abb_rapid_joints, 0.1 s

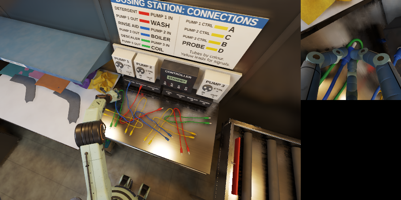R joints -34 45 82 104 -21 -29, 641 353 935, 68 10 -73, 48 -81 34, 8, tips 0 -15 147, 6 4 144, -11 9 146. Torso joints 280. Base. Camera 199 -141 1909, 44 20 -88, 38 -93 -2
MoveAbsJ [-33.8,45.4,81.6,104.1,-21.1,-28.6], vmax, fine, tool0;
g_MoveTo 8.2;
Set_thumb [0.0,-14.8,146.7];
Set_index [6.4,3.8,144.3];
Set_middle [-10.8,9.2,146.5];
Set_torso [280.0];
Set_base [0.0,0.0,0.0];

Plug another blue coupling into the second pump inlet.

MoveAbsJ [-34.8,44.7,84.2,97.3,-23.0,-19.8], vmax, fine, tool0;
g_MoveTo 0.0;
Set_thumb [0.0,-8.8,143.8];
Set_index [5.8,3.6,143.3];
Set_middle [-5.5,3.2,143.0];
Set_base [-0.1,0.0,0.0];
